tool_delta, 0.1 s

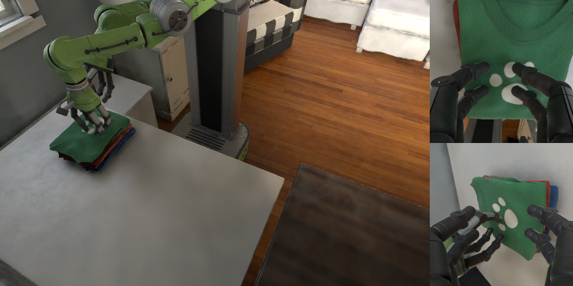R -411 597 711, -29 71 -65, 29 71 64, 66, tips 18 -41 147, 18 42 147, -18 41 147, -18 -41 147. L -390 643 615, -2 100 -5, -91 0 41, 28, tips 18 21 147, 18 -23 148, -18 -25 148, -18 23 148. Base. Camera 1490, 0 76 65, 100 0 0

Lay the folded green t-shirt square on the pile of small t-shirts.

R500500500500500500501t500500500i500500500m500499500r500500500 L512504476500503500510t500504500i500497499m500499498r500503500 B500500500
